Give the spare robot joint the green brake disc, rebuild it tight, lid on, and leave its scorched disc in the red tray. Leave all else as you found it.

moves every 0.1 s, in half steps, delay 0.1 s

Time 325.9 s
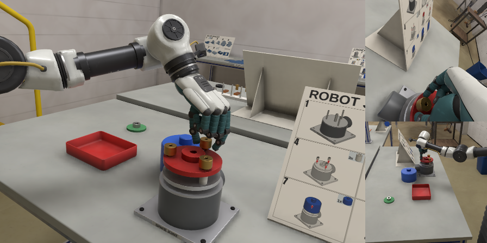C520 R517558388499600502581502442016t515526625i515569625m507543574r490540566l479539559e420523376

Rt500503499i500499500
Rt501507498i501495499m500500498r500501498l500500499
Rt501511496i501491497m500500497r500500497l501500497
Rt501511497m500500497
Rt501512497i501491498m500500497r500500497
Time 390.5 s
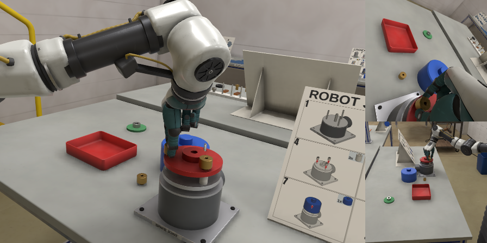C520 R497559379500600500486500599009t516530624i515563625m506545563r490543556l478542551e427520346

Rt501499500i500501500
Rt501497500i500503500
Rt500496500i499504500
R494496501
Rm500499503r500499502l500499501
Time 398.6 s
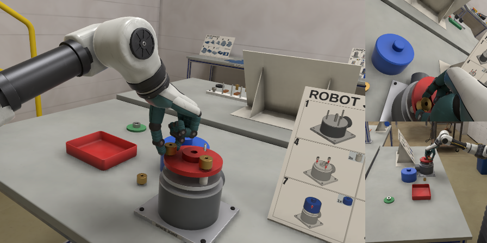C520 R498558380500600500578500562010t515529624i515564625m506544572r490540563l479539557e417532317

Ri502490497m500500497r500500497l501501497
Rt501513496i502489497m500500497
Rm500500497r500500497l500500498
R498496500500488500500t501513496m500500497l500500498
R498496500498456500500i501488497m500500497r500501497l500500498
R498496498498428500500t501513496m500500497l500501498
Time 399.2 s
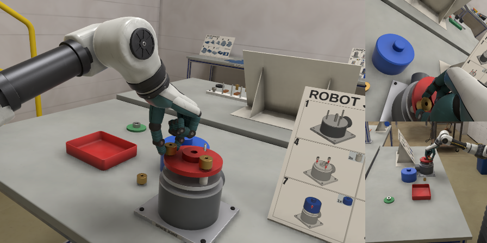C520 R497559380500600500577500564009t516530624i516564625m507544567r490540560l479540554e417532317

R498498498500414500500
R498496500500414500500i502488496m500501498r500501498l500501499
R498496500500422500500
R496496502500434500500t497512497r500501499l500501499
R496496500500444498500
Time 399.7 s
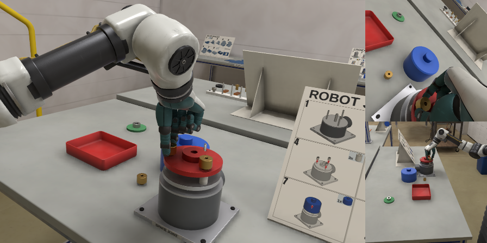C520 R497559380500600500522501598009t518530624i515563625m507545563r490541557l478541551e422529330

R496496500500448498500
R496496500500464500500t497513496m500500499r500501499
R494496501498482500500
hold
hold
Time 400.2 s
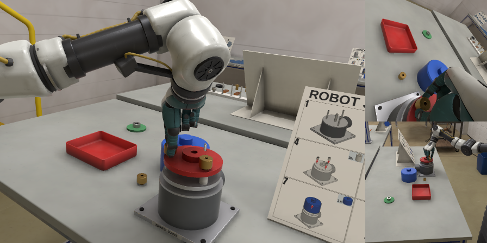C520 R497558379500600500486500599009t517530624i515563625m507545563r490542556l478542551e427520346

Rt498511497i501490497
Rt500505499i501496499
Rt500499500i500501500
Rt500497500i500503500
Rt500496500i500504500
hold
R494496499i500501500
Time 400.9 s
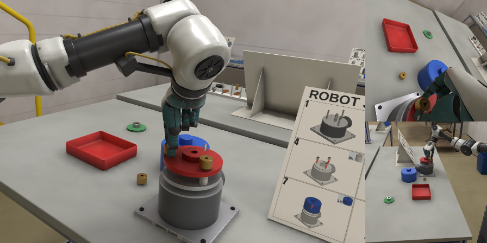C520 R497559380500600500485500599014t517526624i515566625m507545562r490543556l478542551e427520347

Rt499498500i500501500m500499505r500500503l500499504
Ri500502500m500499506r500499503l500499503
Ri500502501m500501507r500498507l501498506
R494496501500502500500m500500506r500499504l500500503
R494496499500518500500t499500500m500499505r500500504l500500503
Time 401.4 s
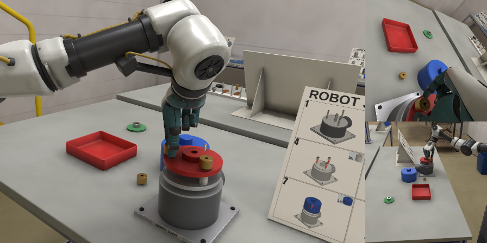C520 R497559380500600499486501599018t516524624i515569625m507545569r490541561l479540556e427520347

R494496499500538500500i499500500m500499504r500500502l500500502
R494496497500550500500r500500502
R494496499502558500500r500499503l501499502
R496496500502568498500
R494496501502580500500
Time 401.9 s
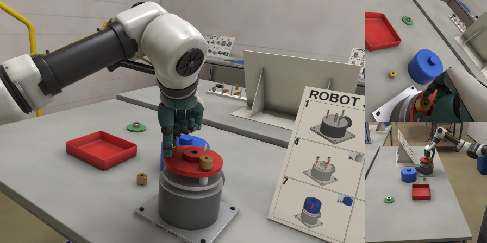C520 R497559380500600499522501598018t515524624i515570626m507543574r490540565l479539559e423528332

R494496503502586500500
R494496503502588500500
R496496502502570500500
R498494502502540500500
R498496500
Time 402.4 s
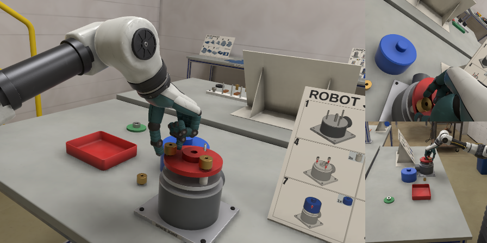C520 R497558380500600500577500563018t515524624i515570626m507543574r490540566l479539559e417532317

hold
hold
Rt500505500i501494500
hold
Rt500505500i500494500
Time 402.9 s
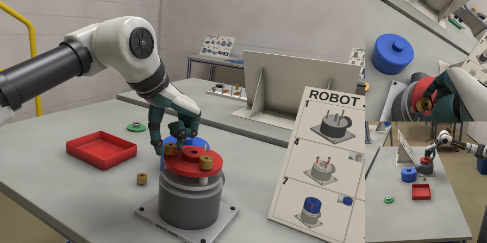C520 R497558380500600500579500562015t515526624i515567626m507544574r490540566l479539559e417532317

Rt500501500i500497499
Rt500505499i500493498m500500499r500500499l500500499
Rt500507498i501492497m500500497r500500497l500500497
Rt500505498i501494498
Rt500506499i501493499m500500497r500500497
Rt500506499m500500497r500500497l501501498
Rm500500497l501501498
R496496500500494500500t500507498i501493498m500500497r500500497l500501498
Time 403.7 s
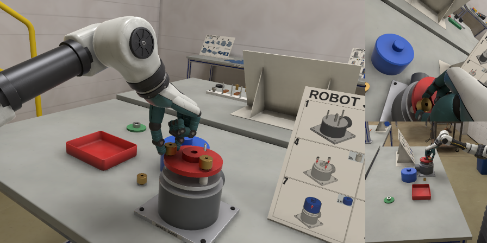C520 R498558380500600500579500562010t515529624i515564626m507544569r491540562l479540556e417532317

R498498500500466500500m500500497r500500497l500500498
R498498498500434500500t500506499m500500497r499501498l500500498
R498498498500416500500t500507498i501492498r499501498l500501498
R498498498500414500500t499509498i501490497m500501498
R498496500500418500500t499511497i502488496m500501498r500501498l500501499
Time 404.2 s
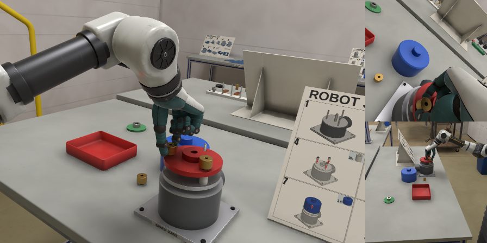C520 R497559380500600500545500589009t516529624i515563625m507544565r490541558l479541552e419530320

R496496502500428500500t499512497i502487496l500501499
R496496502500438498500t499510497i502488496r500501499
R496494500500444498500t499513496i502487496m499500499r500501499
R494494501500460498500
Rr500501499
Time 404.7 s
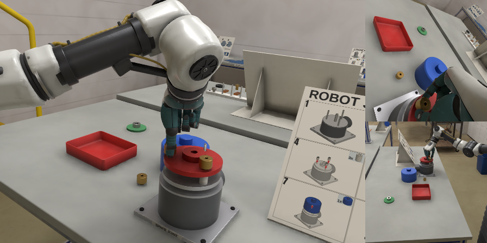C520 R497559380500600500490500600009t517529624i515562625m506545563r490542556l478542551e426524342

hold
R494494501498500500500
Ri502489497
Rt497508498i501493498
hold
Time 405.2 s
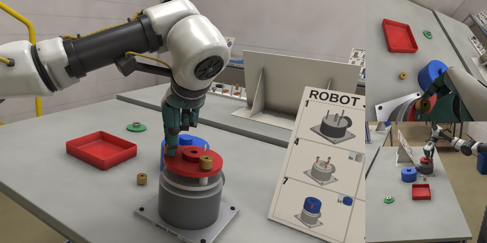C520 R497559380500600500486500599010t516529624i516562625m506545563r490543556l478542551e427520347

Rt499506499i501495499
Rt500502500i500499500
Rt501499500i500502500
Rt501497500i500504500
Rt500496500i500505500
Rt500497499
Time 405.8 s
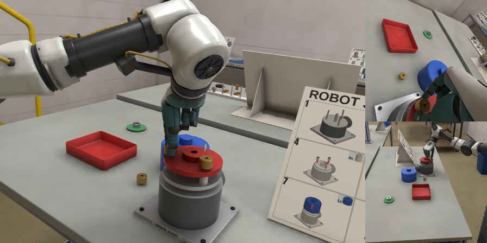C520 R497558380500600500486500599015t517525625i516565625m506545563r490543556l478542551e427520347

Ri500503500m500500501r500500501
Rt499500500m500499505r500497503l500500503
Ri500502500m500498507r500498506l501498505
Rm500498508r500499504l501497504
R496496498500506498500m500500505r500500503l501498504
R496498496500526498500i499500500m500501504r500500502l500499504
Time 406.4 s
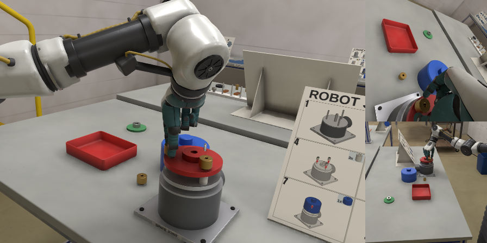C520 R497558380500600500486500599018t516523624i516570625m506543570r490540561l479540555e427520347

R496496496500544500500m500500502l500500503
R492496497502552500500m500500502r500500502
R494494501502562500500r500500502l500500501
R494496501502574500500t499500500m500501501r500500502
R496496500502584500500r500500502
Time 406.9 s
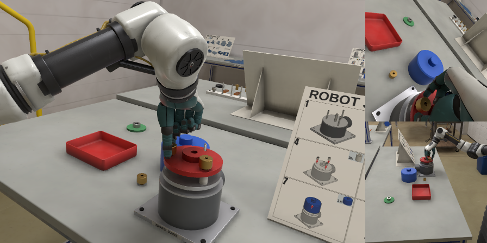C520 R497558380500600499521501598018t516523625i515570625m506543574r490540564l479539559e422529330

R494496501502588500500
R494496503502584500500
R496496502502558500500
hold
hold
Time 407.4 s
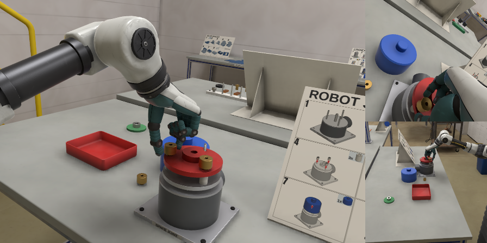C520 R497558380500600500577500564019t515523624i515570625m506543574r490540566l479539560e417532316

hold
R496496500500500500500
R496496500
hold
Rt500506500i500495500
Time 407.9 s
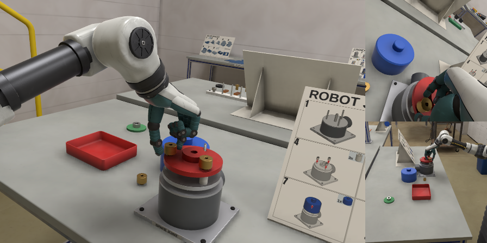C520 R497558380500600500579500562019t515523624i515570625m506543574r490540566l479539560e417532317

hold
Ri500495500
Ri500497499
Rt501507498i501493498m500500499r500500499l500500499
Rt501510497i502490497m500500497r500500497l501500497
Rt501506498i501495499
Rt500505499i500495499m500500497r500500497
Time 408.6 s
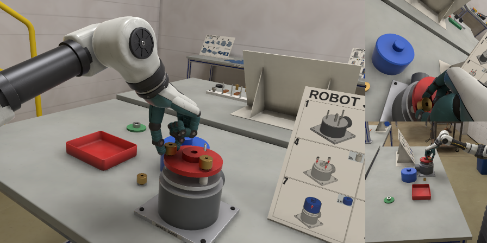C520 R497559380500600500579500562009t515530624i515564625m506544573r490540565l479539559e417532317

Ri500495499m500500497r500500497l500500498
Rt500506499m500500497l500500498
R498496500500484500500t500507498i501493498m500500497r500500497l500500498
R498496498500454500500m500500497l500501498
R500496498498426500500t500508498m500500497r500501498l500501498
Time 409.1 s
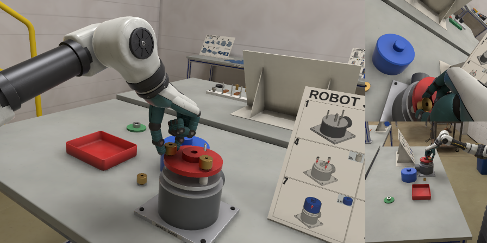C520 R497559380500600500576500564010t515529624i515564625m506544568r490540560l479539555e417532317

R500496498500414500500t500509498i501492498m500500497r500501498l500501498
R498496500500412500500t499511497i502490497m500500497l500501498
R498496500500422498500t498512497i501489497m500501498r499501498
R498496500500434498500t498513496i502487496
R498496500500442500500t498514496m500501499l500501499
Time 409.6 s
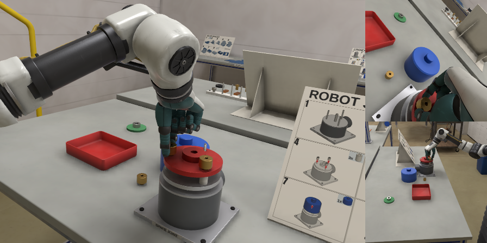C520 R497559380500600499520501598009t517530624i516564625m506544564r490541557l478541552e422529330

R496496500500448500500r500501499
R494496503500466500500t497513496
hold
hold
Ri502488497
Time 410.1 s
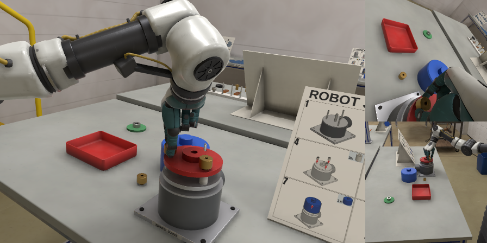C520 R497559379500600500486500599009t517530624i515563625m507545563r490542556l478542551e427520346

Rt499506499i501494499
Rt501500500i500501500
R494496503t501498500i500502500
Rt500496500i500504500
hold
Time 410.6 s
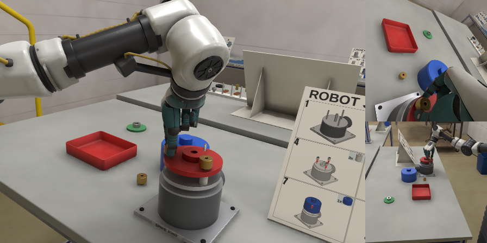C520 R497558380500600500486500599012t518528625i516564625m507545563r490542556l478542551e427520346

Ri500502500
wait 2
Rt500499500m500500501
R494494499t499499500i500501500m500499505r500498503l500500503
R496494496500512500500t498499500i499502500m500498507r500498506l501498505
R496494496500532500500t498499500m500498508r500498505l500499503
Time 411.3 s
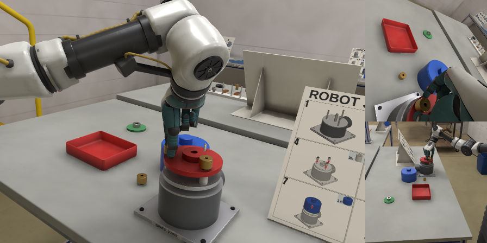C520 R497559380500600500486500599016t517525624i516568625m506545564r490542557l478542552e427521346

R496496496500548500500m500500503l501498505
R494496499500554500500m500500502r500500502
R494496499500564500500m500500502r500500502
R494496501500578500500m500500502r500500502l500500502
R494496501502586500500m500500502r500500502
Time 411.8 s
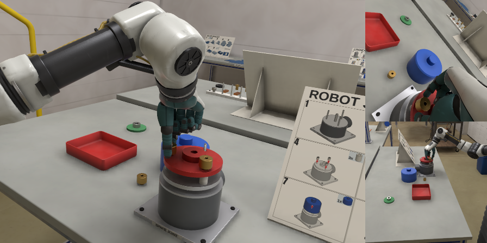C520 R497558379500600499525501597017t515524624i515570625m507543571r490540563l479539558e422529329

R494496503502586500500m500501502r500500502
R496496500502578500500r500500502
R498496502502548500500
hold
R498496500
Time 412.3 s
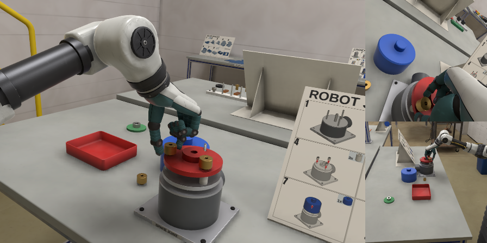C520 R497558380500600500578500563018t515524624i515570625m507543574r490540566l479539560e417532317

R498496498500500500500
Rt500503500i500498500
Rt500505500i500496500
R496496500t500505500
Rt500504500i500496500
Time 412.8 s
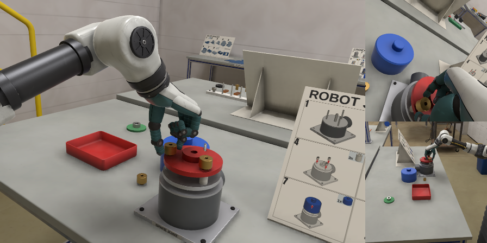C520 R498558380500600500579500562015t515526624i515568625m507544574r490540566l479539560e417532317

Ri500498500
Rt500507498i501494498m500500499r500500499l500500499
Rt500509498i501492498m500500497r500500497l501500497
Rt500505499i501495499
Rt501506498i501494499m500500497r500500497
Rm500500497r500500497l500500498
Rt501507498m500500497l500500498
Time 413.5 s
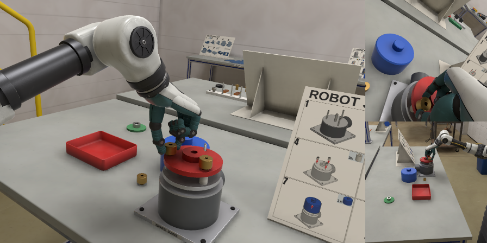C520 R497558380500600500579500562010t515530624i515565625m507544570r490540563l479539557e417532317

R498496500500476500500i501493498m500500497r500500497l500500498
R498496500500444500500t500508498m500500497r500501497l500501498
R498496498500420500500m500500497l500501498
R498496498500412498500t500509498i501493498m500500497r500501498l500501498
R498496500500414498500t499509498i501491498r500501498l500501498
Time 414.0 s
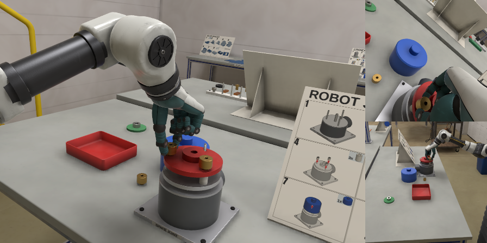C520 R497558380500600500549501587009t516531624i516565625m507544566r490541558l479540553e419530319

R498496502500426498500t499510497i501489497m500501498
R496496502500438500500t499512497i502488497r500501499
R496496500498444500500t499513496i502488496r499501499l500501499
R496496502498454500500
R494496503498472498500r500501499
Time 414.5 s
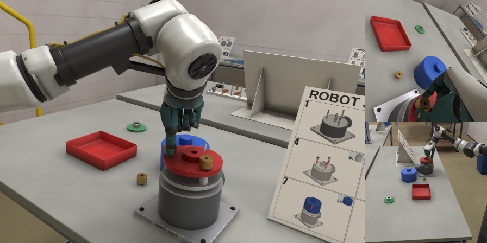C520 R497558379500600500493500600009t517531624i516563625m507545563r490542556l478542551e425525340

R494496501500490498500
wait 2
Rt499512497i501491498
Rt499505499i500496499
Rt500499500i500501500
Rt500497500i500503500
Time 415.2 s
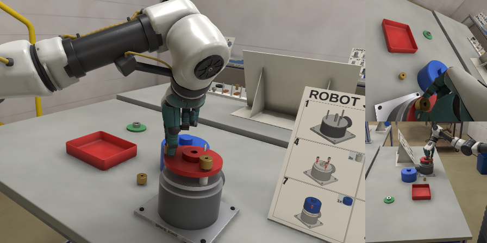C520 R497558380500600500485500599010t517529624i515563625m507545563r490542556l478542551e427520346

Rt500497500i500504500
Ri500503500
Ri500501500
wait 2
Rt499498500i500501500m500499504r500500503l501498502
Ri500502501m500500506r500499504l500499503
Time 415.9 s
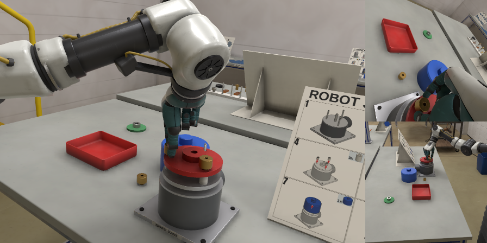C520 R497558380500600500486500599015t517526624i515567625m507545563r490542556l478542551e427520346

R496496498500516500500i500503501m499500506r500498507l501498506
R496496498500538500500t499499500m499500506l500499504
R494496497500550500500m500499504r500500504
R492494499500556500500m500499504r500500502l500500502
R494496499500566500500m500500502r500500502
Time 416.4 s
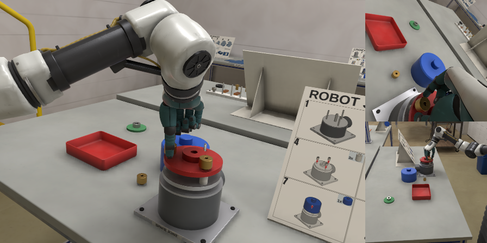C520 R497558379500600499511501599018t516524624i516570626m506543572r490541564l478540557e424527336

R494498501500580500500l500500502
R494496503502586500500r500500502l500499502
R494494505504586500500m500500501
R496494502502572500500
R498496502502542500500
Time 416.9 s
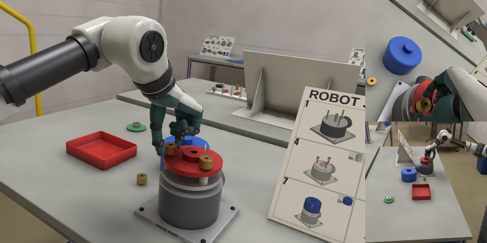C520 R497558380500600500571500571018t515524624i516570626m506543574r490541566l478539560e418531317

hold
hold
hold
Rt500505500i500495500
hold
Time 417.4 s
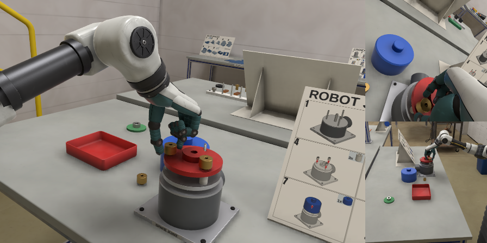C520 R498558380500600500579500562018t515524624i516570626m506543574r490541566l478539560e417532317

Rt500505500i500494500
Rt500501499i500497499
Rt500506498i500494498m500500499r500500499l501500499
Rt500510497i501491497m500500497r500500497l501500497
Rt500506499i500495499
Rm500500497r500500497l501500497
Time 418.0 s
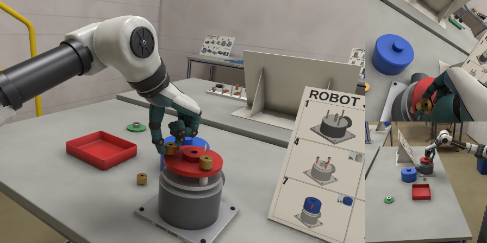C520 R498558380500600500579500562010t516528624i515563625m506543573r490541565l479539559e417532317

Rm500500497r500500497l500500497
Rt500507499i501494499m500500497
R498496498500496500500m500500497r499500497l500501498
R498496498500470500500t500508498i501493498m500500497r499500497l500501498
R498498498498438500500m500500497
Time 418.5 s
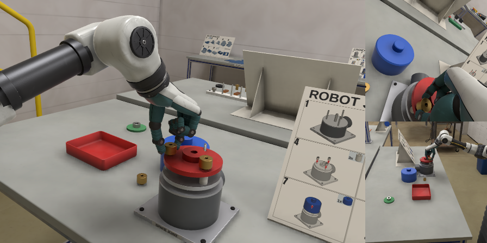C520 R498558380500600500578500562010t516529624i515563625m507544569r490540561l479539554e417532317

R498498498498418500500t499509498i501491498m500500497r500501498l500501498
R498498498500412500500t499510497i502490497m500500497r500501498
R498498498502416498500t498512497i502488496l500501499
R498498500500428500500t498513496i502486495m500501498r500501498l500501499
R496498500500440500500
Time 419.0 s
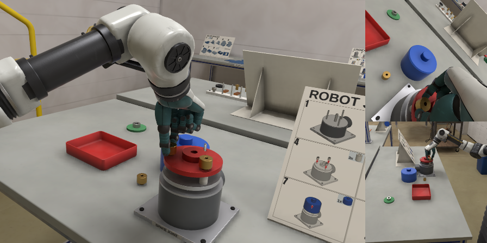C520 R497558380500600500527500596009t517530624i516563625m507544564r490541557l478541552e422529328

R496498500500444500500m500501499r500501499
R496496500500456500500r500501499
R494496503498476500500
hold
hold
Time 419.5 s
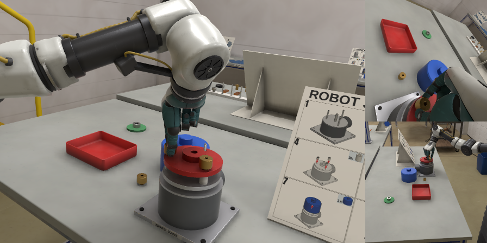C520 R497558380500600500486500599009t517530624i515562625m507545563r490543556l478541551e427520346

R494496501500500498500
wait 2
Rt498510497i501490497
Rt499503499i500497499
Rt500499500i500501500
Rt500497500i500503500
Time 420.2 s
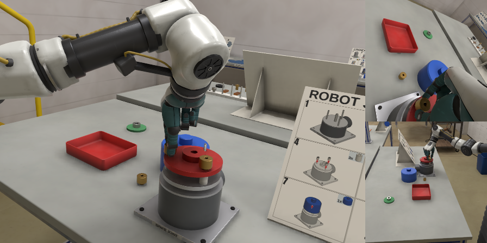C520 R497558380501600500486500599011t517528624i515563625m507545563r490543556l478541551e427520346

Rt500497500i500504500
hold
hold
Rt500499500i500502500m500499504r500498502l500499502
Rt499499500i500502500m500498507r500498506l501498505
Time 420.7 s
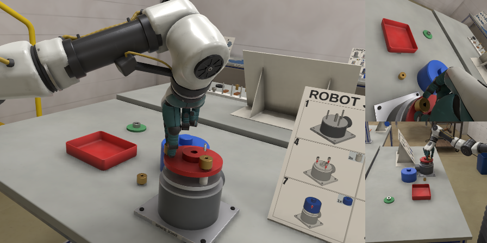C520 R497558380501600500486500599016t516525624i515567625m507545563r490543556l478541551e427520346

Ri500502500m500498508r500500505l500499504
R496496498500504500500t499499500m500500506r500499503
R496496498500520500500m500501504r500500502l500500502
R496496498500540500500i500501500m500500502r500500502
R494498497500552500500m499500502r500500502
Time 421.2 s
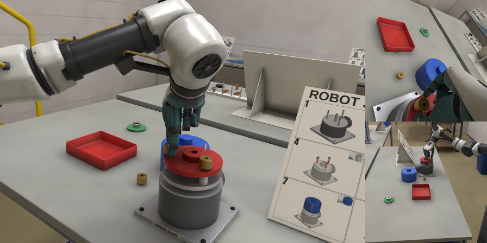C520 R498558380500600499494501600017t516524624i515569625m507543572r490541562l478540556e426522344

R494496499502556500500r500500502l500500502
R494496499502568500500r500500502
R496496500500580500500r500500502
R494496503502586500500r500499502l501499502
R496496504502588500500
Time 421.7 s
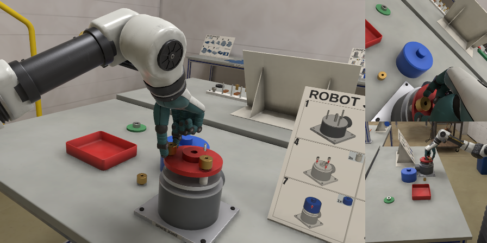C520 R498558380500600499550501587018t516524624i515570625m506543574r490541565l478540558e420530323

R496496502502568500500
R498496502502536500500
hold
hold
R496496498
